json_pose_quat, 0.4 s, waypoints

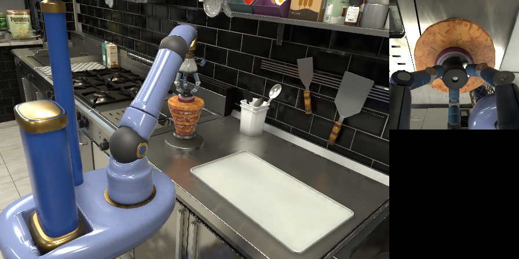R 514 316 262, 0 0 -100, -50 -86 0, 36, tips 0 -26 146, 24 14 146, -21 12 146. Base. Camera -312 -729 673, 59 69 -41, 78 -63 6
{"arm": {"position": [0.514, 0.316, 0.262], "rotation": [0.001, -0.965, 0.261, -0.001], "gripper": 0.036, "thumb": [0.000, -0.026, 0.146], "index": [0.024, 0.014, 0.146], "middle": [-0.021, 0.012, 0.146]}, "base": [0.000, 0.000, 0.000]}

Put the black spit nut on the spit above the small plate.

{"arm": {"position": [0.512, 0.315, 0.260], "rotation": [0.001, -1.000, 0.003, -0.001], "gripper": 0.040, "thumb": [0.000, -0.028, 0.146], "index": [0.026, 0.015, 0.146], "middle": [-0.022, 0.013, 0.146]}}
